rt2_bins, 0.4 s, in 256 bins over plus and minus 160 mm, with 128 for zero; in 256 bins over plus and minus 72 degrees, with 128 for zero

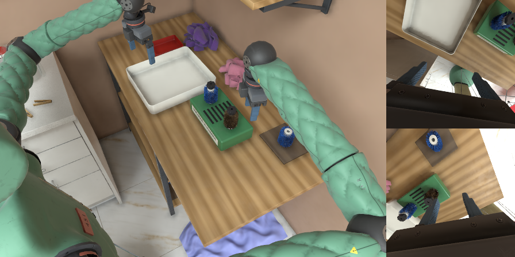R 741 -39 259, 0 0 -100, -58 -82 1, 55. L 631 393 313, 0 0 -100, 0 -100 0, 110. Camera 191 -406 974, 40 48 -78, 74 -67 -4

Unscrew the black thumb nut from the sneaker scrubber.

0 135 165 107 128 128 104 127 128 128 128 128 128 128 0
